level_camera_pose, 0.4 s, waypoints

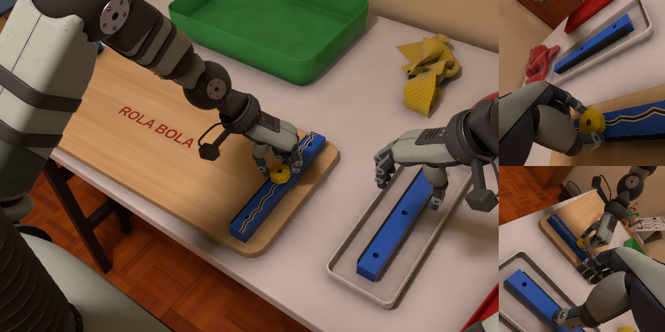R 164 563 440, 0 100 0, -80 0 60, 58, tips 13 4 105, 18 75 105, 3 75 105, -10 75 102. L -7 661 573, 0 100 -1, -100 0 3, 17, tips 13 -19 105, 13 -61 105, 6 -37 56, -9 -34 50. Base. Camera 1485, -6 75 66, 100 8 0
R541641360500600500420500560058t500500500i500500500m500500500r500500500 L498665393500600499400500503017t500500500i500500500m500500500r500500500 B500500500

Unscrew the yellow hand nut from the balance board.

R541641360499600500420499560058t500499500i500499500m500501500r500499500 L498665393500600500400500504019t500501500i500499500m500499497r500498497
